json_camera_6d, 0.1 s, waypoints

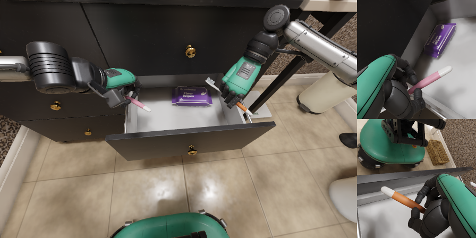R 178 -56 452, 0 44 90, -61 71 -35, 2, tips 17 33 107, 19 56 108, 6 44 66, -10 42 59, -21 40 54. L -151 -60 435, -6 47 88, -50 75 -43, 2, tips 18 -34 107, 19 -56 108, 7 -45 63, -10 -43 56, -22 -41 51. Base. Head -8 30. Camera 973, 7 -50 -86
{"right": {"position": [0.178, -0.056, 0.452], "rotation": [0.795, 0.544, -0.268, -0.606, 0.713, -0.352], "gripper": 0.002, "thumb": [0.017, 0.033, 0.107], "index": [0.019, 0.056, 0.108], "middle": [0.006, 0.044, 0.066], "ring": [-0.010, 0.042, 0.059], "little": [-0.021, 0.040, 0.054]}, "left": {"position": [-0.151, -0.060, 0.435], "rotation": [0.862, 0.469, -0.189, -0.502, 0.749, -0.432], "gripper": 0.002, "thumb": [0.018, -0.034, 0.107], "index": [0.019, -0.056, 0.108], "middle": [0.007, -0.045, 0.063], "ring": [-0.010, -0.043, 0.056], "little": [-0.022, -0.041, 0.051]}, "base": [0.000, 0.000, 0.000], "head": [-0.139, 0.523]}

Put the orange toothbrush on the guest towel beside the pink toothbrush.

{"right": {"position": [0.175, -0.057, 0.449], "rotation": [0.704, 0.631, -0.326, -0.711, 0.625, -0.324], "gripper": 0.000, "thumb": [0.018, 0.036, 0.106], "index": [0.019, 0.053, 0.106], "middle": [0.006, 0.044, 0.067], "ring": [-0.010, 0.042, 0.059], "little": [-0.021, 0.041, 0.053]}, "left": {"position": [-0.153, -0.062, 0.433], "rotation": [0.879, 0.446, -0.169, -0.472, 0.768, -0.432], "gripper": 0.000, "thumb": [0.019, -0.038, 0.105], "index": [0.020, -0.050, 0.104], "middle": [0.007, -0.045, 0.063], "ring": [-0.010, -0.043, 0.056], "little": [-0.021, -0.041, 0.051]}, "base": [0.000, 0.000, 0.000], "head": [-0.135, 0.523]}
